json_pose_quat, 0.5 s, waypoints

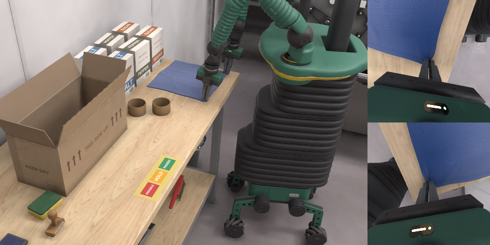R 351 -67 16, 12 -4 -99, 94 -31 13, 6. L 439 214 16, 11 -4 -99, -95 30 -12, 5. Base. Camera 365 1907 1038, 8 -82 -57, -99 -12 2
{"right": {"position": [0.351, -0.067, 0.016], "rotation": [0.053, 0.808, 0.586, 0.035], "gripper": 0.006}, "left": {"position": [0.439, 0.214, 0.016], "rotation": [0.033, -0.588, 0.807, -0.049], "gripper": 0.005}, "base": [0.000, 0.000, 0.000]}

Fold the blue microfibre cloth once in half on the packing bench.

{"right": {"position": [0.354, -0.068, 0.016], "gripper": 0.007}, "left": {"position": [0.443, 0.213, 0.016], "rotation": [0.037, -0.588, 0.807, -0.050], "gripper": 0.000}}
